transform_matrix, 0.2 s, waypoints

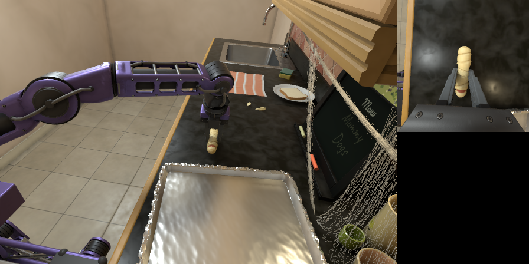R 618 414 38, 2 28 -96, 100 3 3, 26. Camera 636 -182 482, -9 81 -58, 99 16 6
matrix: -0.036 0.999 0.023 0.618 0.960 0.028 0.280 0.414 0.279 0.032 -0.960 0.038; gripper: 0.026

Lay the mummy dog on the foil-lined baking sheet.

matrix: -0.035 0.999 0.023 0.615 0.960 0.027 0.279 0.405 0.278 0.032 -0.960 0.065; gripper: 0.024
